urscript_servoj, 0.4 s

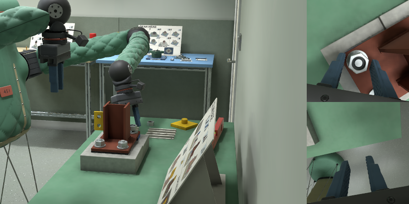R joints 125 71 -99 103 -73 111 26, 658 -520 335, 0 0 -100, 14 -99 0, 28. L joints 106 27 -101 112 -97 67 54, 723 -77 102, 31 -21 -93, -56 -83 0, 43. Torso joints 554. Camera 1267 -1611 602, -28 93 -24, 96 29 2
servoj([2.1846, 1.2440, -1.7227, 1.7938, -1.2808, 1.9386, 0.4455]) # right
rq_move(190) # right
servoj([1.8416, 0.4735, -1.7641, 1.9599, -1.6917, 1.1766, 0.9440]) # left
rq_move(156) # left
set_torso([0.554])

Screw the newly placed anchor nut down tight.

servoj([1.8417, 0.4717, -1.7646, 1.9604, -1.6912, 1.1776, 0.9448]) # left
rq_move(164) # left
